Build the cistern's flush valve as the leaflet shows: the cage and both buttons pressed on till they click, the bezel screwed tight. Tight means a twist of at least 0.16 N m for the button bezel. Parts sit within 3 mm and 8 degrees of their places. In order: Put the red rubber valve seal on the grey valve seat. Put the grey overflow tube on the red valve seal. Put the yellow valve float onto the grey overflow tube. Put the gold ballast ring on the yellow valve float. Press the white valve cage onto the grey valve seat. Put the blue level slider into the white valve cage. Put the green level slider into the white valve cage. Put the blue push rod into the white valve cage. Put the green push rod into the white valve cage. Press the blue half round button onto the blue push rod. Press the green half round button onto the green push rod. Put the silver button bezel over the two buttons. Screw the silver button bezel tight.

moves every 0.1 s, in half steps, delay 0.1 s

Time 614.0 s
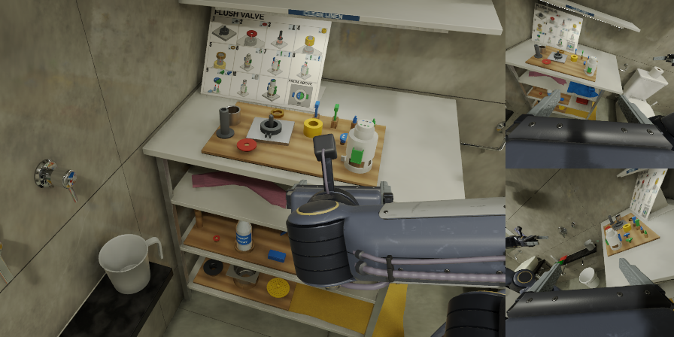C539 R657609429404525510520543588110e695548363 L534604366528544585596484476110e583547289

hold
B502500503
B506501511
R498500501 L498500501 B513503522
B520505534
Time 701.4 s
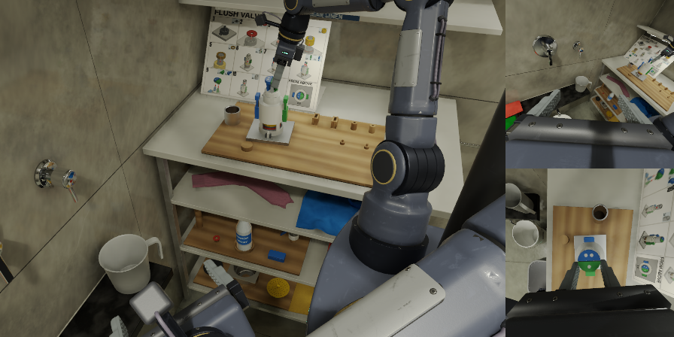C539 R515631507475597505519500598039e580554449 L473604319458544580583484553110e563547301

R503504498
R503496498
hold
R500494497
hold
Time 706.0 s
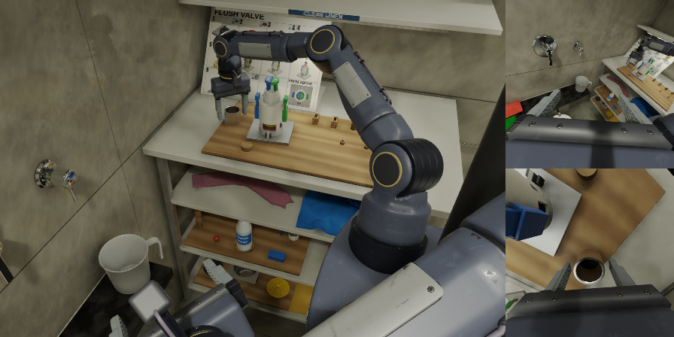C539 R482670524501600500407501464072e545597480 L473604319458544579583484553110e563547301

hold
R500498497500500500496
hold
R502498499500500500496
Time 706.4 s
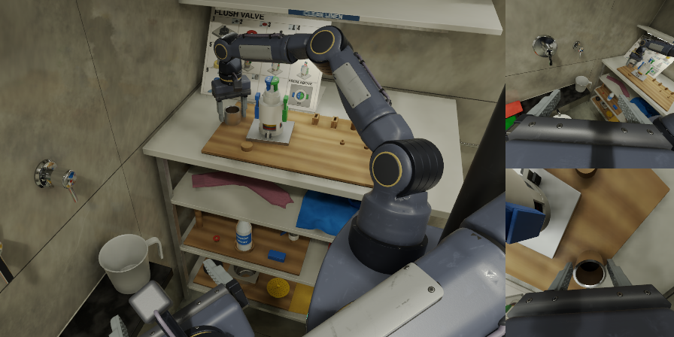C539 R482671524500600500406500465064e545597480 L473604319458544579583484553110e563547301

hold
R502498499500500500496
hold
R500498497500500500496
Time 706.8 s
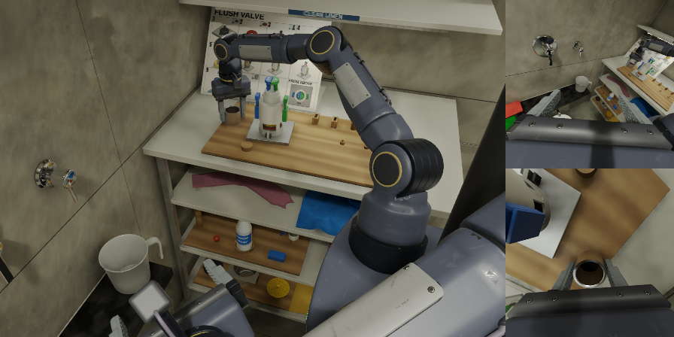C539 R482671524500600500406500465056e545597480 L473604319458544579583484553110e563547301

hold
R502496499500500500496
hold
R502494499501498502496
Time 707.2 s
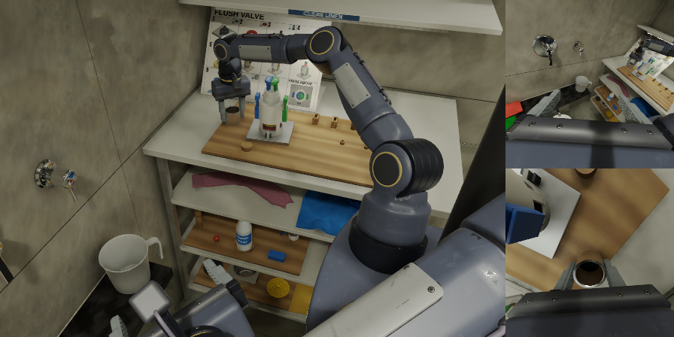C539 R482671524500600500406500465051e545597480 L473604319458544579583484553110e563547301

R503470498
R505440496500496500500
R505418494500486500500
R509410493500474500500
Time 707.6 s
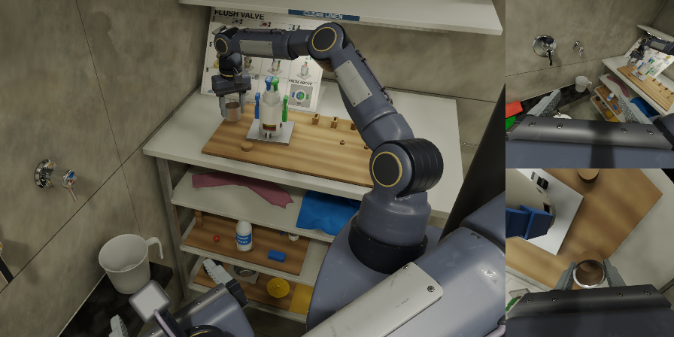C539 R483662524500600500408500462051e546592478 L473604319458544579583484553110e563547301

R515406491500458500500e515468491
R522406486499442498500e520468490
R529410482500424497500e529466488
R535414480502408499500
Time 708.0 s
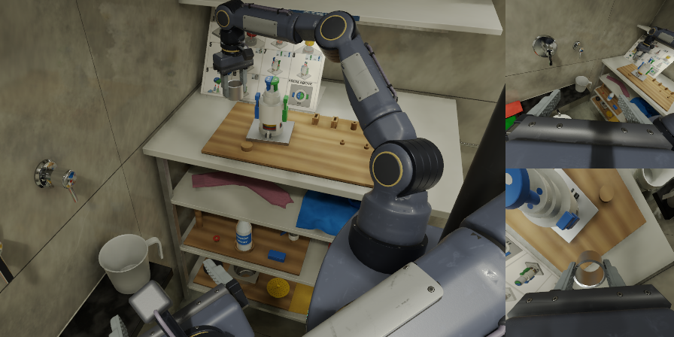C539 R486643522500600500427500431051e551584476 L473604319458544579583484553110e563547301

R538426478500398500500
R540436477499392498500
R540448477499392498500
R540456477500392500500
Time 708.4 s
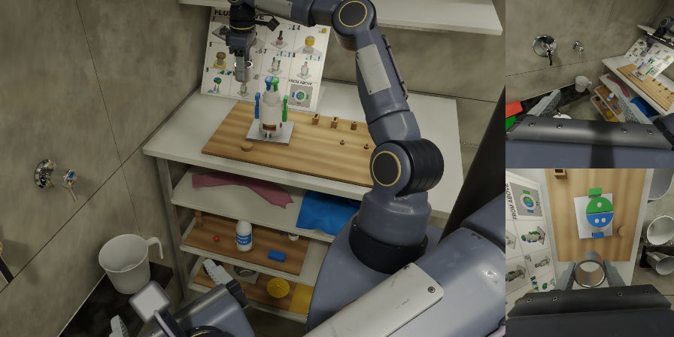C539 R494628517500600500495500400051e560576473 L473604319458544579583484553110e563547301

R541462478500390500500e545480493
R541466478500390500500e544484494
R541472478499392498500e542484493
R540476477500390500500e543482490
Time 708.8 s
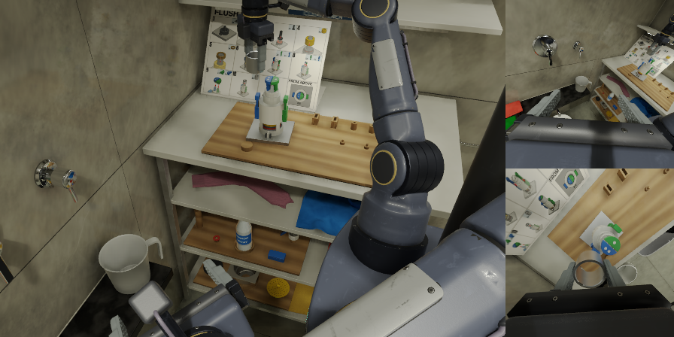C539 R503620513500600500569500428051e569572471 L473604319458544579583484553110e563547301

R540486477500390500500e545486490
R538498478500398500500e544490491
R531518484500418500500
R520534490500446500500
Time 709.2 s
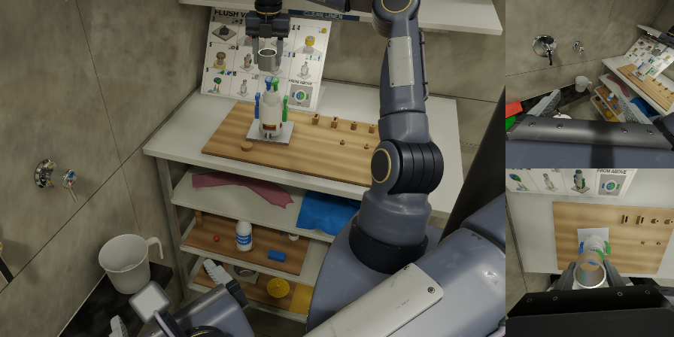C539 R511619508500600500600500497051e579570469 L473604319458544580583484553110e563547301

R509526493500472500500
hold
hold
hold
